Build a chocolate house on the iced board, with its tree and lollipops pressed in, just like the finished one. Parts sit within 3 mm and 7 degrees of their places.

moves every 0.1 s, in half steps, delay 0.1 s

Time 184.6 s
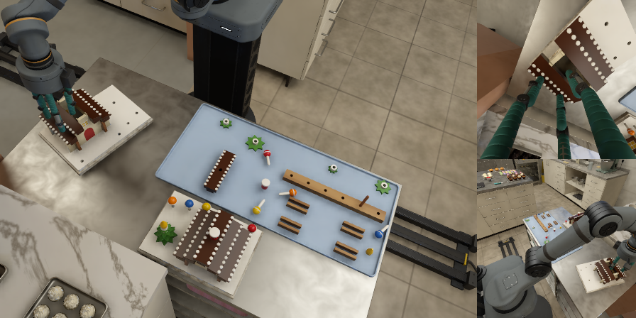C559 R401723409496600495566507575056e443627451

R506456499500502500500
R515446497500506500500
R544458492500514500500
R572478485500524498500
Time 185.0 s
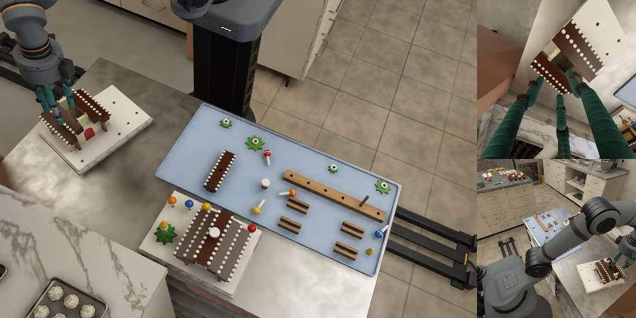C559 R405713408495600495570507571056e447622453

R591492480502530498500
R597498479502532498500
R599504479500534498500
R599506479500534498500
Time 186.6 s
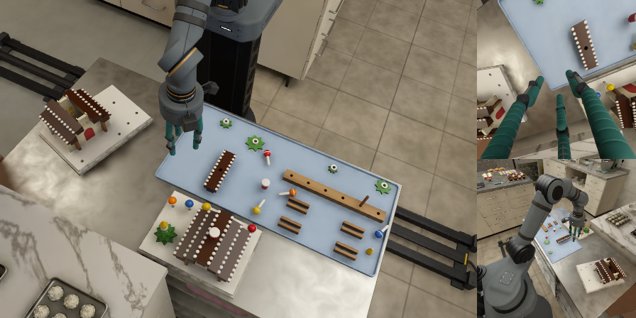C559 R488723391498600501598502480056e500621442

R591528480498532498500
R585534481498530498500
R561546487498520498500
R534556492498510498500
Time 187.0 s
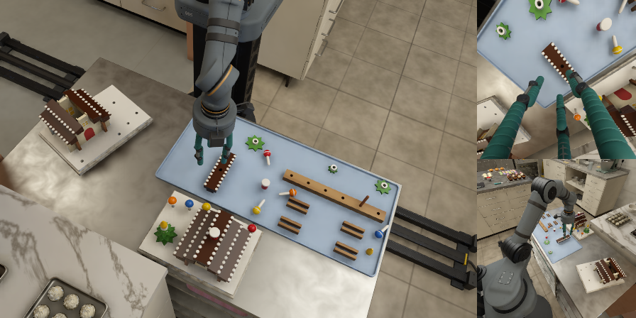C559 R505730387499600501592501460056e510626437

R513548498
R502532500500502500500
R500514502
hold
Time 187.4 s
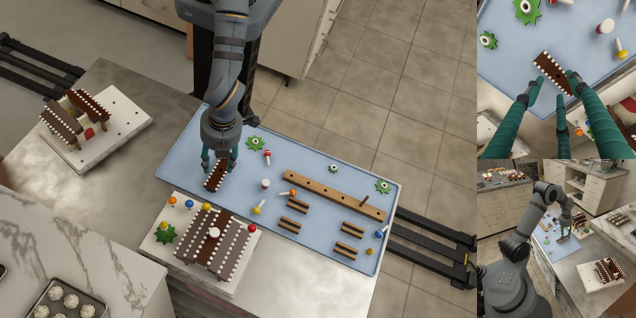C559 R507738387499600501591501458056e511629434

hold
hold
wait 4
R502502502498498500514
R503506505498498498500
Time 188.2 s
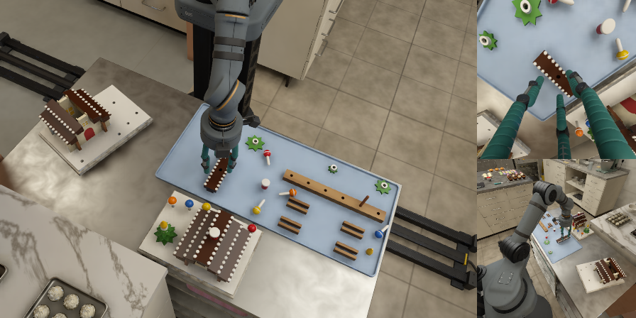C559 R507738387499600501591501458056e511629434

R501508504
R500510502
hold
hold
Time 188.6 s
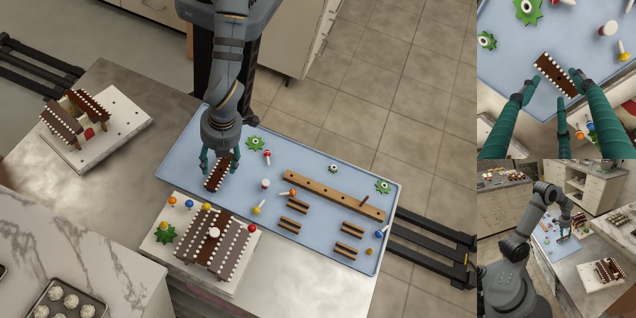C559 R507740388500600500591500459070e511630434

hold
R500506500
R500514500
R500520500
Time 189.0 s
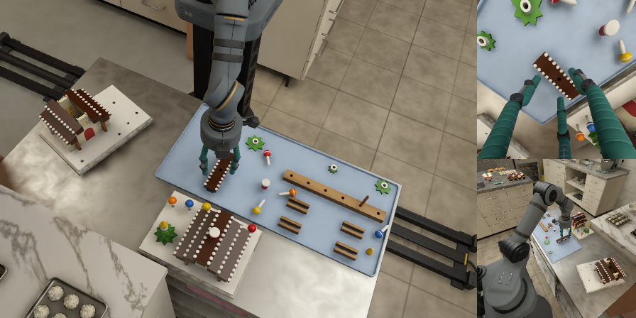C559 R507741388500600500591500459070e511630434

R500524500
R500522500
R498516500
R498510502
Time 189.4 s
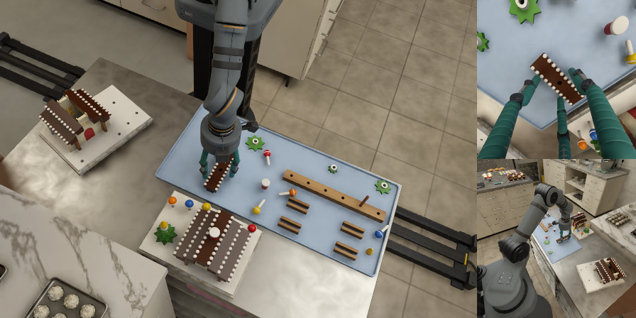C559 R507745388500600500591500459070e511632432

hold
hold
hold
R500500498500500500480
hold
